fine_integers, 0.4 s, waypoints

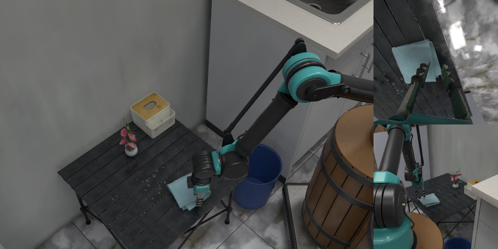R 129 659 492, 11 5 -99, -98 -16 -11, 34. Camera -718 691 1897, 65 1 -76, 1 -100 0
12936,65885,49202,-23084,19651,-750,3351

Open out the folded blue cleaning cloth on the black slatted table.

13819,64884,48694,-26025,14919,-1046,3352
